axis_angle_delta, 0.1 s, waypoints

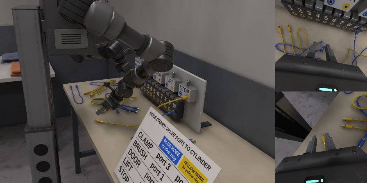R 172 83 72, -55 39 -73, 58 82 0, 30. L 370 221 197, 49 9 -86, 18 -98 0, 30. Base. Camera 34 -1163 687, 24 90 -37, 97 -25 3

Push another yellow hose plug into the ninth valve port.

right position: 0.2 0.3 -3.2; rotation: 0.24 0.56 -0.79 0.5
left position: 0.0 0.0 0.0; rotation: 0.93 -0.26 0.27 0.2
base: 0.0 0.0 0.0
